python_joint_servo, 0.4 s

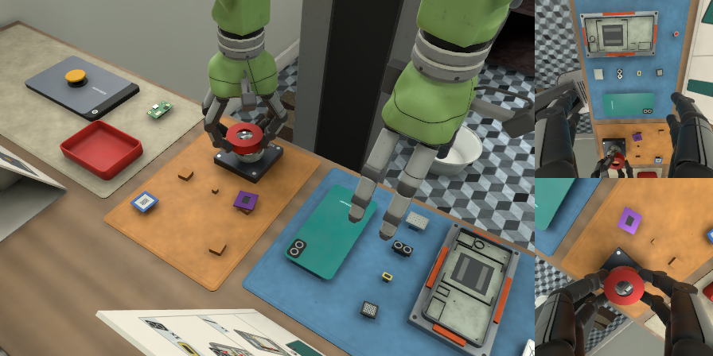R joints -23 -53 83 74 133 129 -146, 345 -88 58, 1 0 -100, 53 -85 0, 40, tips 19 -28 146, 18 28 146, -18 29 146, -18 -29 146. L joints -8 -33 85 65 108 161 -79, 429 151 143, 0 0 -100, 97 -26 0, 126, tips 18 74 147, 18 -74 147, -18 -74 147, -18 74 147. Torso joints 720. Camera 791 128 497, -63 -25 -74, -38 93 1
right.servo_j([-0.396, -0.931, 1.447, 1.287, 2.329, 2.254, -2.540])
right.gripper.move(0.040)
right.move_thumb(0.019, -0.028, 0.146)
right.move_index(0.018, 0.028, 0.146)
right.move_middle(-0.018, 0.029, 0.146)
right.move_ring(-0.018, -0.029, 0.146)
left.servo_j([-0.133, -0.571, 1.477, 1.141, 1.890, 2.815, -1.378])
left.gripper.move(0.126)
left.move_thumb(0.018, 0.074, 0.147)
left.move_index(0.018, -0.074, 0.147)
left.move_middle(-0.018, -0.074, 0.147)
left.move_ring(-0.018, 0.074, 0.147)
torso.move(0.720)

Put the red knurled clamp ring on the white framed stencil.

right.servo_j([-0.412, -0.948, 1.421, 1.307, 2.353, 2.224, -2.554])
right.gripper.move(0.026)
right.move_thumb(0.018, -0.019, 0.144)
right.move_index(0.019, 0.014, 0.142)
right.move_middle(-0.017, 0.013, 0.142)
right.move_ring(-0.017, -0.014, 0.143)
